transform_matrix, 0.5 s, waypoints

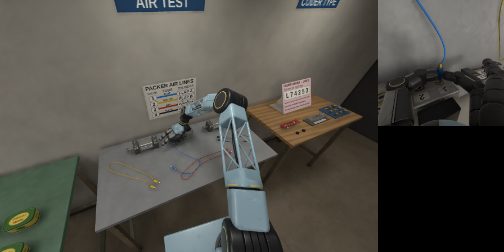R 836 95 46, -11 45 -88, -17 87 47, 7, tips 0 -18 158, 30 102 172, 0 12 160, -30 103 172. Base. Camera 22 181 914, 73 -19 -65, -26 -97 0
matrix: -0.979 -0.170 -0.110 0.836 -0.202 0.868 0.454 0.095 0.019 0.467 -0.884 0.046; gripper: 0.007; thumb: 0.000 -0.018 0.158; index: 0.030 0.102 0.172; middle: 0.000 0.012 0.160; ring: -0.030 0.103 0.172
base: 0.000 0.000 0.000

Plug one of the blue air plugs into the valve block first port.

matrix: -0.979 -0.170 -0.111 0.840 -0.202 0.868 0.454 0.095 0.019 0.467 -0.884 0.047; gripper: 0.000; thumb: 0.000 -0.009 0.153; index: 0.030 0.097 0.175; middle: 0.000 -0.001 0.152; ring: -0.030 0.096 0.176
